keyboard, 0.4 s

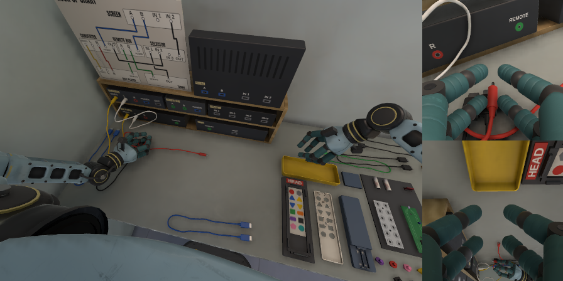R 320 501 309, -49 86 11, -22 0 -98, 20, tips 19 -18 131, 19 18 131, -19 18 131, -19 -18 131. L -271 582 420, 47 31 83, 82 19 -53, 8, tips 19 13 131, 19 -12 131, -19 -13 131, -19 13 131. Base. Head 17 54. Camera 1421, 0 81 58, 100 0 0

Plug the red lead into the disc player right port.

L> f1
